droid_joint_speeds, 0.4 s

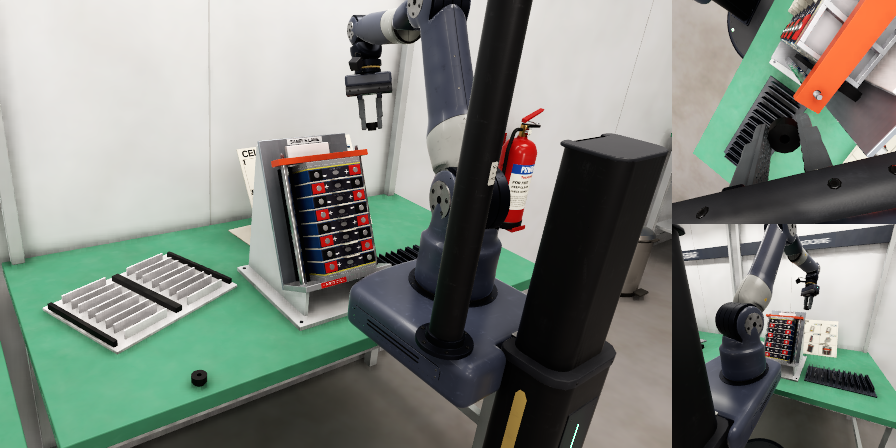R joints 17 38 60 -4 100 -155, 498 -146 399, -32 3 -95, 64 75 -19, 27. Torso joints 589. Base. Camera -502 746 704, 71 -58 -40, -60 -80 8

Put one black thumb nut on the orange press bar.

[-0.21, 0.27, -0.42, -0.03, 0.36, -0.33, 1.00, 0.000, 0.000, 0.000, 0.000]
